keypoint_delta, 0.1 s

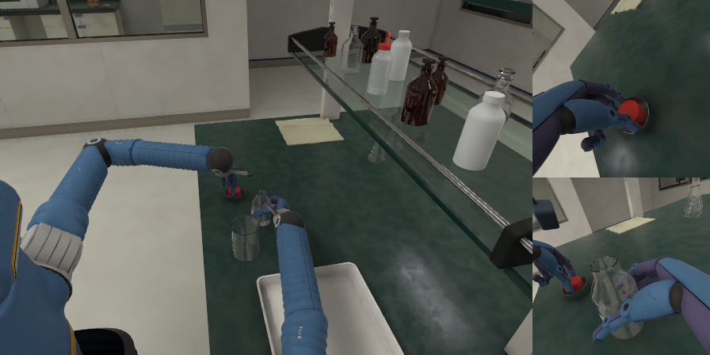R -29 793 958, -69 53 49, 57 0 82, 72, tips 14 -2 144, 23 82 143, 6 87 143, -11 86 138. L -138 805 1073, 0 100 0, 3 0 -100, 37, tips 24 -39 144, 27 -96 144, 4 -86 142, -9 -23 72. Camera 846, 0 56 83, 100 0 0

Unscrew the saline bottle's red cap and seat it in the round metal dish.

R500500500509500512492501488t501528503i498479496m500490498r500493500 L499500500500500516500501486t501480496i496519500m502509499r500500500
